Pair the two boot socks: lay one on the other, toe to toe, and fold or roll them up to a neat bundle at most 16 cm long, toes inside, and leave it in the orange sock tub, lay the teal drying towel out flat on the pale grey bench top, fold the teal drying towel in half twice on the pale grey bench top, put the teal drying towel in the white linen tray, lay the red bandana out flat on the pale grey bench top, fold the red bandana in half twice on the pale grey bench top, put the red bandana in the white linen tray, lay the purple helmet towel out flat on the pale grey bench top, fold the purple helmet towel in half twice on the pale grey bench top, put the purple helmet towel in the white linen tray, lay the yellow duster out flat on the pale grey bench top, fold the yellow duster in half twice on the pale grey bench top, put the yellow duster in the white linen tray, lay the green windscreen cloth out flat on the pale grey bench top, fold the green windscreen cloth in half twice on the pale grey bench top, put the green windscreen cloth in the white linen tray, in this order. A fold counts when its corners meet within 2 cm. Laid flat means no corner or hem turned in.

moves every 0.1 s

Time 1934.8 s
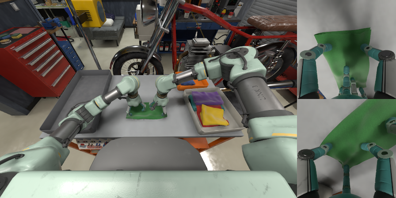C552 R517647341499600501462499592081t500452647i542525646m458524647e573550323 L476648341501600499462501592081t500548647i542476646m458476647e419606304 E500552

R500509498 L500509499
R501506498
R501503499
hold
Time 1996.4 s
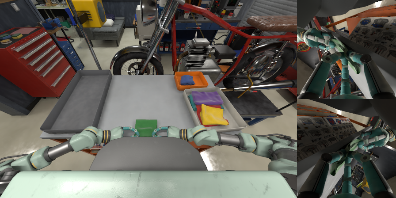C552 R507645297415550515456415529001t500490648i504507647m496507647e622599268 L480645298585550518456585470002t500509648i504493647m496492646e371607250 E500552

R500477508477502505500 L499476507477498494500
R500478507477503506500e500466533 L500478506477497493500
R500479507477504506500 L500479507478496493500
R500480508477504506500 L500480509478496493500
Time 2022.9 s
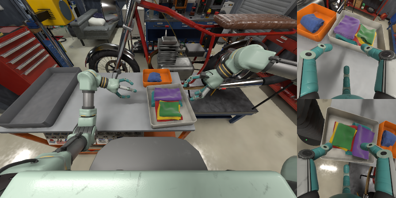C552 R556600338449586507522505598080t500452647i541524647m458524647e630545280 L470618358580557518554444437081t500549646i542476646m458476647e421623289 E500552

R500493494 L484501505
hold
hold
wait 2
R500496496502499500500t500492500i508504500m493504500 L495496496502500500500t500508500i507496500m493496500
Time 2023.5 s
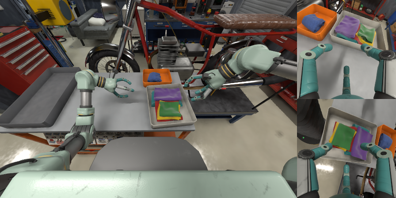C552 R556599337448585509517500599080t500452647i541524647m458524647e632546278 L466618359582555516551442436081t500549646i542476646m458476647e419622289 E500552

R501494493504497500500t500483500i515508500m485509500 L491493492505500500500t500516500i515492500m485491500
R502490489506495501500t500478500i521512500m479512500 L485488487508500500500t500523500i521488500m479488500
R502487485507494501500t500474499i523514499m477514499 L481485483510501500500t500526500i522487500m477487500
R503486483508494500500t500483500 L479483481512501500500t500517500i516490500e488505485
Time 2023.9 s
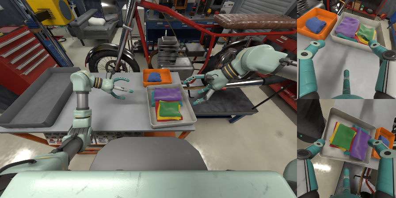C552 R557597334447584511513495599128t500428647i562536648m438536648e633546274 L463615356582554520551447432128t500573647i562464647m438464647e415623286 E500552

R504485482509494500500m491505499 L477484480512500500500t500509500e489506484
R504485483509494500500t500497500 L478483479513500500500t500503500m498498500
R505486484509493500500 L479484479512500500500
R504486484509493500500 L479482480512501500500
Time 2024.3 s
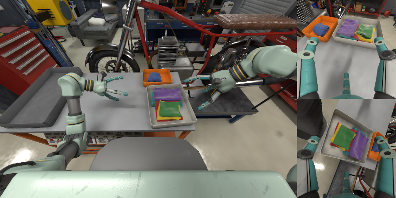C552 R559593330446583516506485599142t500418647i571541646m429541646e636546267 L456610350582550527551457425142t500582647i571459647m429459647e411625280 E500552

R503486484509493500500 L480483481512500500500
R502487486507494500500 L482485484510500500500t500499500
R502490489505496500500 L486488487508500500500
R502493493 L491492492e498501497
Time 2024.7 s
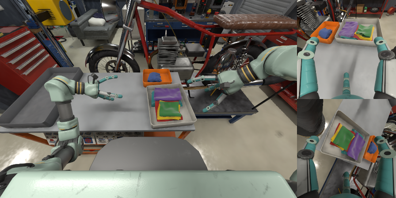C552 R560589326445581519499476597142t500418647i571541646m429541647e638547262 L450605346582547533551467421142t500582647i571459647m429459647e407626276 E500552

R501496496502499500500
hold
hold
hold
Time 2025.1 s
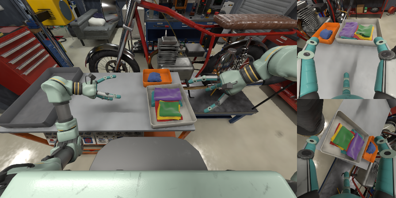C552 R560588325445581520498475597142t500418647i571541646m429541647e639547261 L449605345582546534551468420142t500582647i571459647m429459647e407626275 E500552

hold
hold
hold
hold
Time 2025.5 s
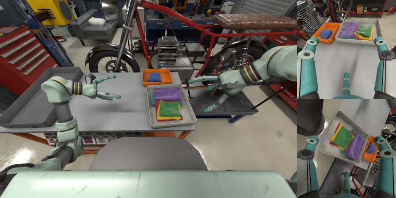C552 R560588325445581520498475597142t500418647i571541646m429541647e639547261 L449605345582546534551468420142t500582647i571459647m429459647e407626275 E500552

hold
hold
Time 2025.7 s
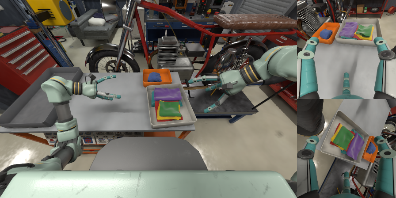C552 R560588325445581520498475597142t500418647i571541646m429541647e639547261 L449605345582546534551468420142t500582647i571459647m429459647e407626275 E500552

hold
hold
hold
hold
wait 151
done
